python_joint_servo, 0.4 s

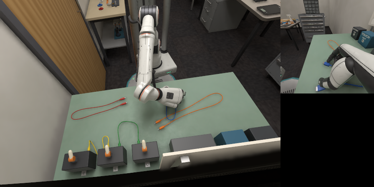R joints 23 23 95 6 110 -116, 502 -12 28, -48 30 -82, 52 85 1, 47, tips 22 19 177, 21 114 178, 9 62 105, -14 57 94, -30 55 85. Torso joints 287. Base. Camera 927 -283 748, -56 8 -82, 27 96 -9
arm.servo_j([0.395, 0.396, 1.663, 0.111, 1.924, -2.019])
arm.gripper.move(0.047)
arm.move_thumb(0.022, 0.019, 0.177)
arm.move_index(0.021, 0.114, 0.178)
arm.move_middle(0.009, 0.062, 0.105)
arm.move_ring(-0.014, 0.057, 0.094)
arm.move_little(-0.030, 0.055, 0.085)
torso.move(0.287)
base.move(0.000, 0.000, 0.000)

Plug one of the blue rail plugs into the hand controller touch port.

arm.servo_j([0.386, 0.393, 1.634, 0.092, 1.951, -2.013])
arm.gripper.move(0.029)
arm.move_thumb(0.023, 0.031, 0.160)
arm.move_index(0.024, 0.098, 0.156)
arm.move_middle(0.009, 0.062, 0.106)
arm.move_little(-0.030, 0.055, 0.084)
